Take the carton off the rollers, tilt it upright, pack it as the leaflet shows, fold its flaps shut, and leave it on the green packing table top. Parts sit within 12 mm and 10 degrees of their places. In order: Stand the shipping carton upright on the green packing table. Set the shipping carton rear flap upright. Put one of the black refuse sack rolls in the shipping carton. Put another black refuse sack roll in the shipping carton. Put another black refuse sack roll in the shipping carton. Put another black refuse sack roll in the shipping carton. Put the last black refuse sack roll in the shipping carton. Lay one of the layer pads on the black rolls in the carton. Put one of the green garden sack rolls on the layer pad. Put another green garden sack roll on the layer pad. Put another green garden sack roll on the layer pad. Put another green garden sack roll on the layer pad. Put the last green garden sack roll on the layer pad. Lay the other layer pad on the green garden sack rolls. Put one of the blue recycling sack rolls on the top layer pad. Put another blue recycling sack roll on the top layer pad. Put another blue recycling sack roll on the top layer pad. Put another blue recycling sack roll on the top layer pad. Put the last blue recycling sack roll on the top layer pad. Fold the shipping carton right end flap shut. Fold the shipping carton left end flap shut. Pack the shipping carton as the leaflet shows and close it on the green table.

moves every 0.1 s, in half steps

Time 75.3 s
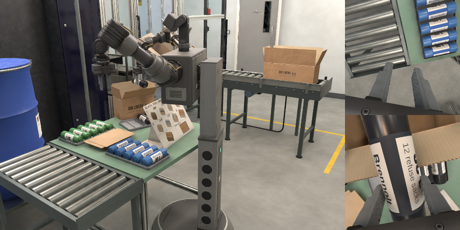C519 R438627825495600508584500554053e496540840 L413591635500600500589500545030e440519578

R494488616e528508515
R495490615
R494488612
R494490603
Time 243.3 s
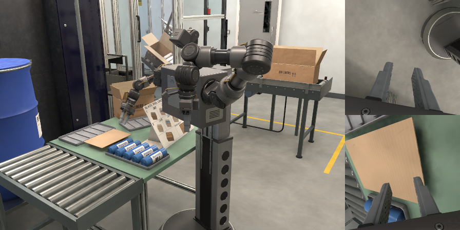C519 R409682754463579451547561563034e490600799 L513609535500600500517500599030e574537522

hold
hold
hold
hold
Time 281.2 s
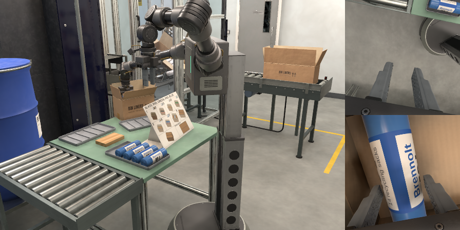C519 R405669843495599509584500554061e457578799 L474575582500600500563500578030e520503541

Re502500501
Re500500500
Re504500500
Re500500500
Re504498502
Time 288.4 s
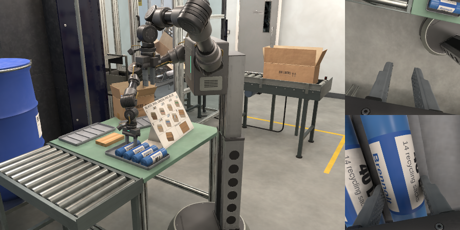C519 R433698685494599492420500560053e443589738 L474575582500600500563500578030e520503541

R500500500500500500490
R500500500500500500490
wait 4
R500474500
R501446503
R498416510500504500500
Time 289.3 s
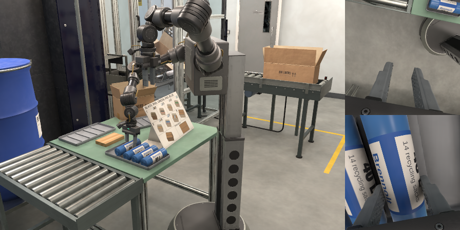C519 R433693685494599492420500560053e441585739 L474575582500600500563500578030e520503541

R502406525500508500500
R500410553500516500500
R500430581500526500500
R499442601501532498500e500450599
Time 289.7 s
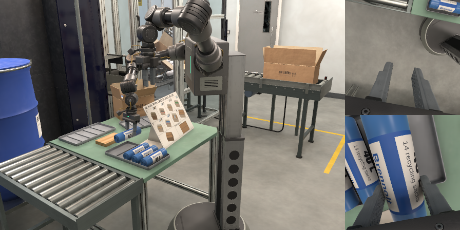C519 R433676694492599492427500568053e439574752 L474575581500600500563500578030e520503540

R500448608501532498500e507452603
R499450606500532500500e514456597
R499450606500532500500
R500450604500532500500
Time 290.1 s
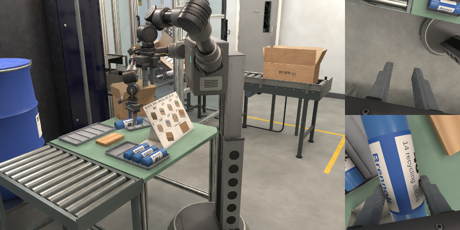C519 R433665716491599494444500583053e441565772 L474575582500600500563500577030e520503541

R500448604501534498500
R499450606501534498500
R498450603500532500500
R500450604500532500500e553462589
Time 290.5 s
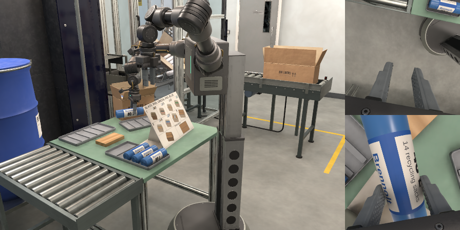C519 R433655737490599496465500594053e450557792 L474575582500600500563500578030e520503541

R500450604500532500500e557460582
R500450604500532500500
R500450604500532500500
R500448604500534500500
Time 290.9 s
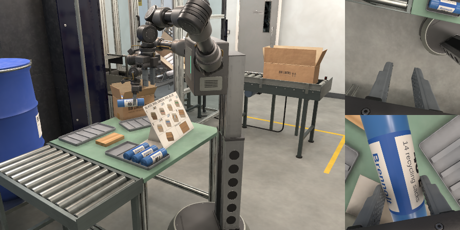C519 R433645758489599498487501599053e463550809 L474575582500600500563500578030e520503541

R499450606503534499500
R500452604503532499500
R500452604502532501500e568484549
R501458606500534500500e567488545
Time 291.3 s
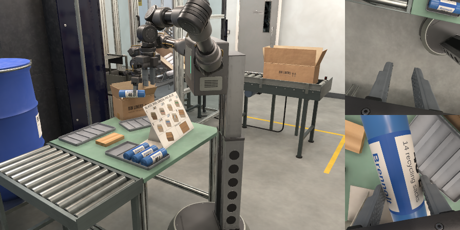C519 R433635779490599501510500599053e477547822 L474575582500600500563500578030e520503541

R501464611500534500500
R504476614500536500500
R504482614502536501500
R506488615502536501500
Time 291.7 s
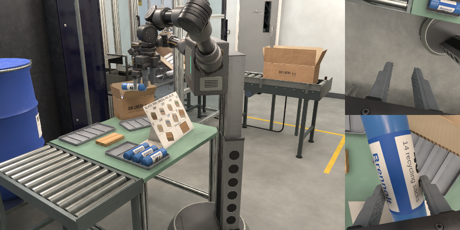C519 R433630802490599503535501594053e491548829 L474575582500600500563500578030e520503541

R505488613502536501500
R507488613502536501500
R506488615503536499500
R506488615503536499500e517496506
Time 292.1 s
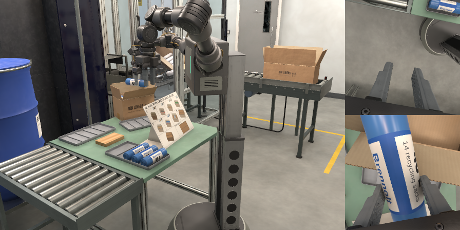C519 R435627825492600505557501582053e498550833 L474575582500600500563500578030e520503541

R504488614502536501500
R502488614502536501500
R505490613503536499500
R505490604504532500500
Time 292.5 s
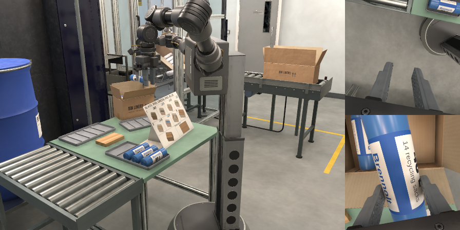C519 R436625849493600507576501565053e499549833 L474574582500600500563500578030e520503541

R503490588504526500500
R501492554502516501500
R500494520502506501500
R499498502
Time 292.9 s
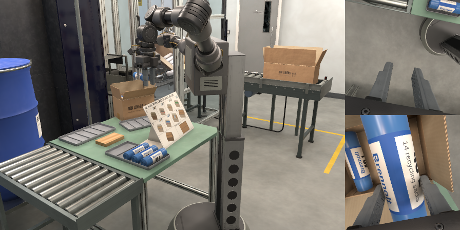C519 R437624861494600508584501554053e496549832 L474575582500600500563500577030e520503541

hold
hold
R501528503
R503560504
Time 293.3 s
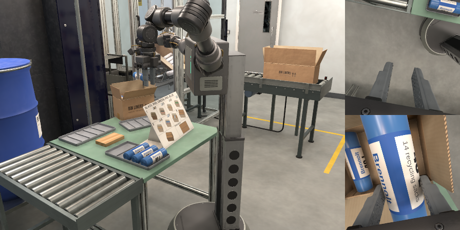C519 R437626861494599509584500555053e495549832 L474575582500600500563500578030e520503541

R506588507
R504596511
R500596513
R495592511
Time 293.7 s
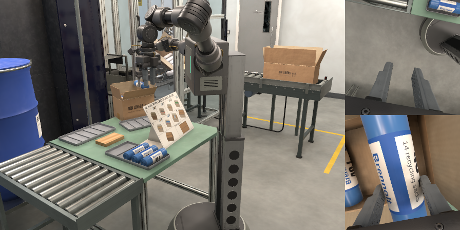C519 R438645863495599509584500554053e493556831 L474574582500600500563500578030e520503541

R493594506
R496596503
R497582501e475538484
R500558500e481526489
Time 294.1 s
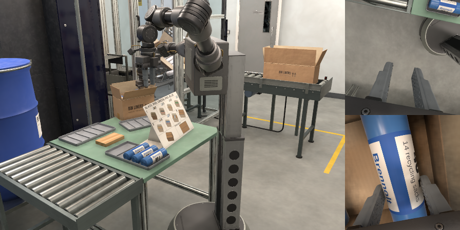C519 R437663864495599509584500555053e487565828 L474575582500600500563500578030e520503541

R500534500
R501522498500500500510
R498508499500500500506
hold
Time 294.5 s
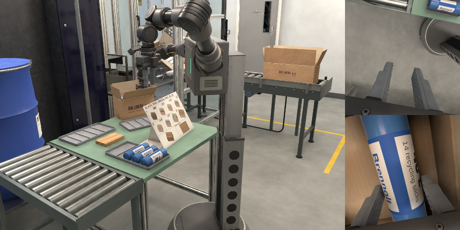C519 R437669864495599509584500554062e485568826 L474575582500600500563500578030e520503540

R498498499
hold
hold
hold
hold
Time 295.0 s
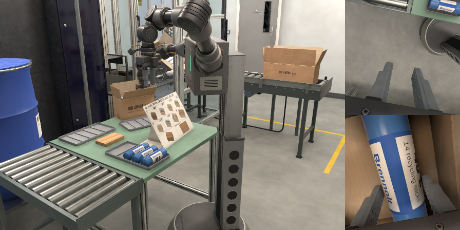C519 R437669864495599509584500554059e485567826 L474575582500600500563500578030e520503540

R501470498
R499440497500500500503
R496410494
R493398486500498500500
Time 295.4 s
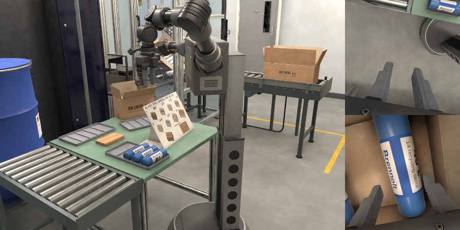C519 R436656863494599509584500555062e488561828 L474575582500600500563500578030e520503540

R494398466500492500500
R495406445500486500500
R497420421500480500500
R501436408501474498500
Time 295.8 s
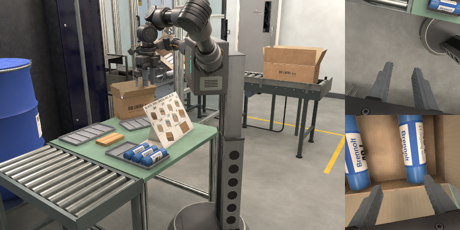C519 R435638851492599509577500563062e496553832 L474575582500600500563500578030e520503541

R504458396499468497500
R504476387498466499500
R504490383498466499500e503490499
R504498383498466499500
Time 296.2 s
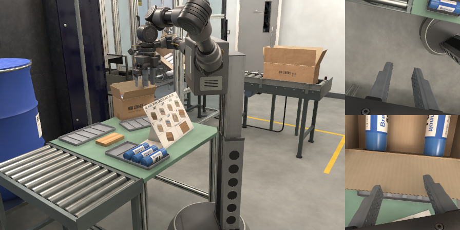C519 R436633831491599507563500578062e500552834 L474575582500600500563500578030e520503541

R504500383498466499500
R507502382499466497500
R507500380499466497500
R507500380498466499500
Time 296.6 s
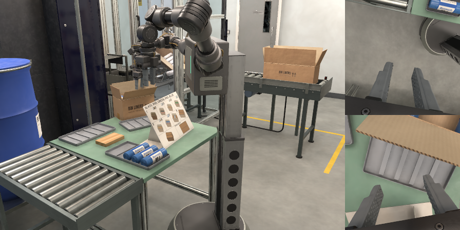C519 R437633805490599505540499591062e494550831 L474574582500600500563500578030e520503541

R506502379498466499500e448482474
R505502381498466499500
R505500381498464499500
R507502382498464499500
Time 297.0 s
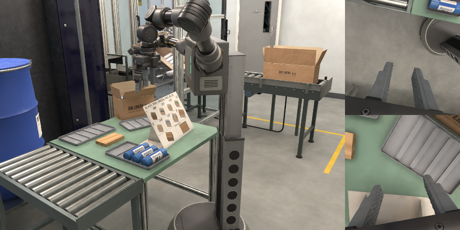C519 R437633782489599503517499598062e483547825 L474575582500600500563500578030e520503541

R505502381498466499500
R503500380498466499500e421482437
R499500383499466497500e419480427
R497500384499466497500e422482422
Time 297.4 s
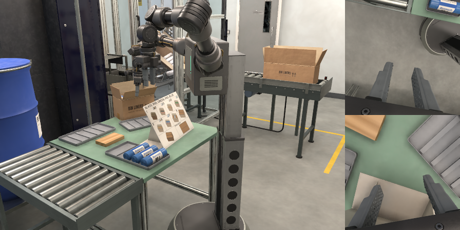C519 R437633758489599500493499600062e467543813 L474575582500600500563500578030e520503541

R499500385498468499500
R499500385498466499500
R503500384500466500500
R508500384500466500500
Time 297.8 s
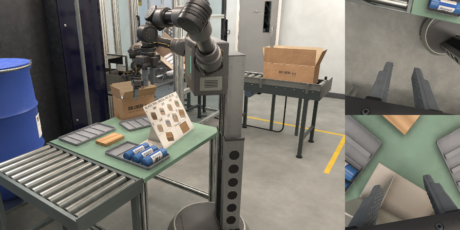C519 R437633738490599498473499596062e453542795 L474574582500600500563500578030e520503541

R514498385497466501500e449494401
R517500387498466499500e455492397
R520500386500466500500e459492388
R520500386500466500500
